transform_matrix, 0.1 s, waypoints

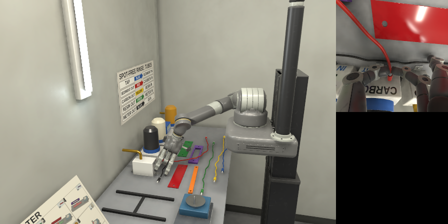R 510 -103 831, 38 1 -92, -2 100 0, 0, tips 0 -16 157, 30 99 174, 0 7 159, -30 99 174. Base. Camera 131 1209 1570, 25 -92 -30, -97 -25 -3
matrix: -0.923 -0.015 0.385 0.510 -0.014 1.000 0.006 -0.103 -0.385 0.000 -0.923 0.831; gripper: 0.000; thumb: 0.000 -0.016 0.157; index: 0.030 0.099 0.174; middle: 0.000 0.007 0.159; ring: -0.030 0.099 0.174
base: 0.000 0.000 0.000

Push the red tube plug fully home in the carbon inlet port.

matrix: -0.923 -0.018 0.384 0.508 -0.019 1.000 0.000 -0.102 -0.384 -0.007 -0.923 0.840; gripper: 0.001; thumb: 0.000 -0.017 0.156; index: 0.030 0.115 0.165; middle: 0.000 0.011 0.157; ring: -0.030 0.112 0.167
base: 0.001 0.000 0.000
